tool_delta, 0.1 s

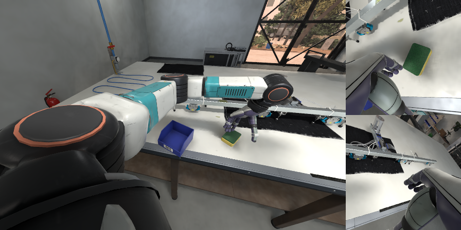R 482 154 222, 0 100 0, 85 0 53, 93, tips 15 -10 122, 21 103 119, 4 105 123, -13 105 119, -28 101 98. L 301 379 346, 0 90 -44, 31 -42 -85, 93, tips 15 10 122, 21 -103 119, 4 -105 123, -13 -106 119, -28 -102 98. Camera 501, 0 62 78, 100 0 0

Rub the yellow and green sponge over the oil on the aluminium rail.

R500500500 L509486497513505490500
